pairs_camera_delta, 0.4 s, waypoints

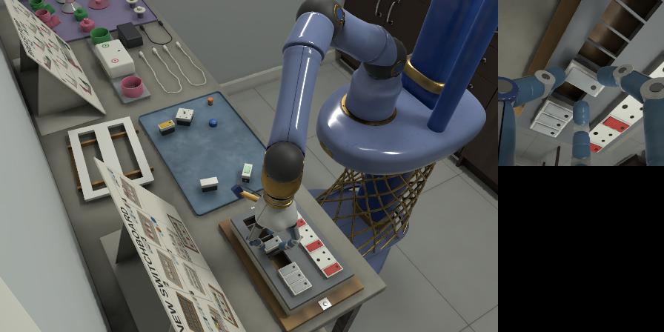R 50 162 983, -5 67 74, 84 -37 39, 36, tips 0 -25 147, 22 13 147, -22 13 146. Base. Camera 927, 5 -67 -74

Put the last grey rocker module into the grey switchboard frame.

position x=+3 y=-3 z=-1 rotation rx=+0.1 ry=+0.0 rz=-0.1 grip=-1 thumb thumb_x=+0 thumb_y=+1 thumb_z=+0 index index_x=-2 index_y=-1 index_z=+0 middle middle_x=+1 middle_y=+0 middle_z=+0 | base forward=+0 left=+0 turn_left=+0.0
